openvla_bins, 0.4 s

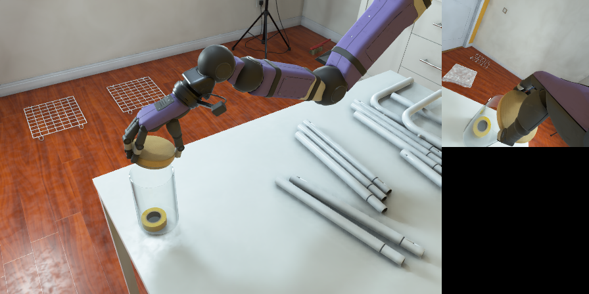R -146 16 816, -19 83 52, -90 6 -43, 85, tips 13 -7 122, 22 89 123, 4 95 123, -13 96 119, -28 88 105. Camera 1529, 0 -77 -63

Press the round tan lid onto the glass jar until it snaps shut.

123 132 121 128 129 124 191 129 128 128 128 128 128 128 128 128 128 127 128 128 128 128
